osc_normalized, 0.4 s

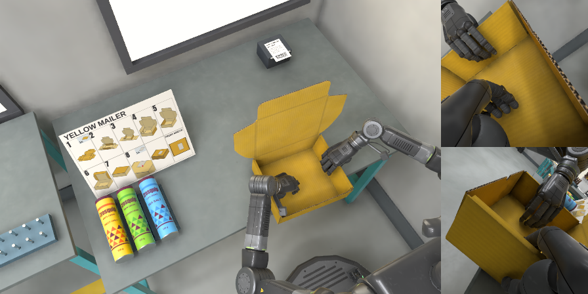R 455 -125 812, -2 17 -99, -6 98 17, 16, tips 16 34 125, 22 66 126, 4 63 123, -14 60 117, -27 58 108. L 450 89 798, 1 1 -100, -4 100 1, 60, tips 15 -9 124, 21 -84 126, 4 -85 126, -13 -84 122, -28 -87 109. Base. Camera 95 471 2112, 44 -17 -88, -43 -90 -4

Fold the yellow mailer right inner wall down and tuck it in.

[0.000, 0.000, 0.000, 0.000, 0.000, 0.000, 0.99, 0.000, 0.000, 0.000, 0.000, 0.000, 0.000, 0.000, 0.000, 0.000, 0.003, 0.003, 0.006, -0.002, -0.009, 0.000, 0.000, 0.000, 0.000, 0.000, 0.000, 0.000, -0.22, 0.000, 0.000, 0.000, -0.005, -0.006, -0.002, 0.000, 0.000, 0.000, 0.000, 0.000, 0.000, 0.000, 0.000, 0.000, 0.000, 0.000, 0.000]
